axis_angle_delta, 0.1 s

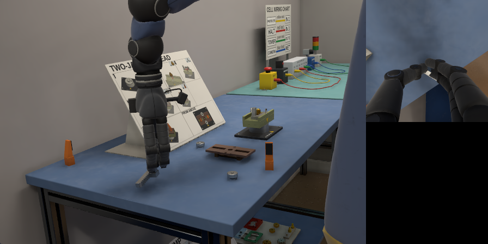R 627 181 918, 0 0 -100, -94 33 0, 0, tips 0 -10 175, 15 4 175, -15 15 178. Camera -172 577 1233, 83 -50 -25, -53 -85 -7

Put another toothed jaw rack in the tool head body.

position: 0.0 -0.1 0.4; rotation: -0.53 0.77 -0.37 0.1; thumb: 0.0 0.7 -0.3; index: 0.0 -0.1 0.0; middle: 0.0 -0.8 -0.3
